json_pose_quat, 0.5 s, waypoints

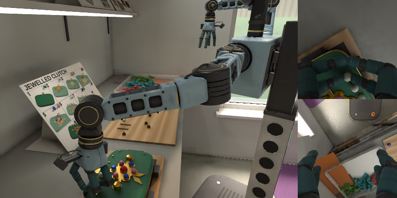R 365 -247 327, 0 0 -100, 0 100 0, 112, tips 19 -66 131, 19 66 131, -19 66 131, -19 -66 131. L 216 768 54, 0 14 -99, 100 -3 0, 0, tips 19 6 108, 19 -7 108, -19 -13 109, -19 13 109. Base. Camera -167 1001 476, 58 -73 -36, -78 -62 0
{"right": {"position": [0.365, -0.247, 0.327], "rotation": [0.001, 0.000, -1.000, 0.000], "gripper": 0.112, "thumb": [0.019, -0.066, 0.131], "index": [0.019, 0.066, 0.131], "middle": [-0.019, 0.066, 0.131], "ring": [-0.019, -0.066, 0.131]}, "left": {"position": [0.216, 0.768, 0.054], "rotation": [0.049, -0.715, -0.695, -0.048], "gripper": 0.000, "thumb": [0.019, 0.006, 0.108], "index": [0.019, -0.007, 0.108], "middle": [-0.019, -0.013, 0.109], "ring": [-0.019, 0.013, 0.109]}, "base": [0.000, 0.000, 0.000]}

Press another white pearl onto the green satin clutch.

{"right": {"rotation": [0.001, 0.000, -1.000, -0.001]}, "left": {"position": [0.216, 0.768, 0.049], "thumb": [0.019, 0.002, 0.106], "index": [0.019, -0.001, 0.104], "middle": [-0.019, -0.006, 0.104], "ring": [-0.019, 0.006, 0.104]}}
